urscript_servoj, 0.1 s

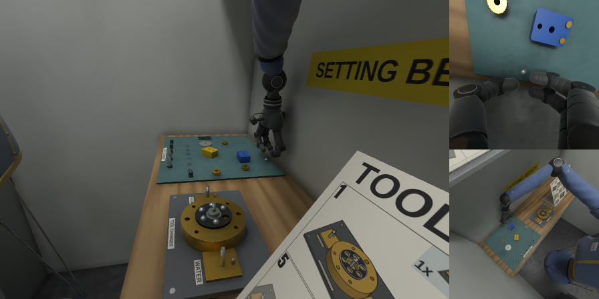R joints 108 25 -117 85 -66 12 72, 915 -132 44, 13 4 -99, 18 98 7, 17, tips 0 -21 159, 15 19 160, -15 19 160. Torso joints 618. Camera 394 -649 328, 49 79 -37, 86 -51 5
servoj([1.8901, 0.4394, -2.0426, 1.4905, -1.1546, 0.2164, 1.2487])
rq_move(226)
set_thumb([0.000, -0.021, 0.159])
set_index([0.015, 0.019, 0.160])
set_middle([-0.015, 0.019, 0.160])
set_torso([0.618])

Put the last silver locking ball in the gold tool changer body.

servoj([1.8858, 0.4415, -2.0423, 1.4944, -1.1482, 0.2063, 1.2509])
set_thumb([0.000, -0.020, 0.158])
